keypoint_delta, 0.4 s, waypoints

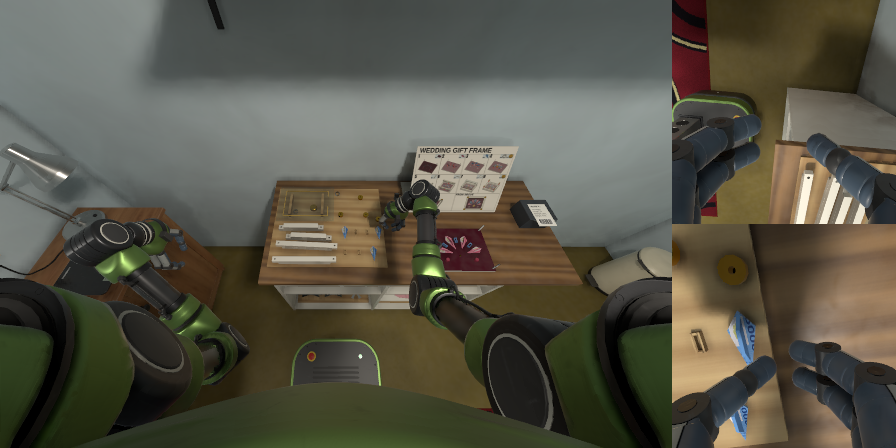R 230 811 488, 1 100 0, 100 -1 -6, 10, tips 0 -14 146, 12 12 146, -12 13 147. L -469 622 274, 0 100 0, -1 0 100, 34, tips 0 26 145, 12 -25 146, -12 -25 146. Base. Head 0 57. Camera 1685, 0 85 53, 100 0 0

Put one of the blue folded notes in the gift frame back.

R458509509503500499494500502t500500500i500500500m500500500 L500500500499500504499500495t500500500i500500500m500500500 B500500500
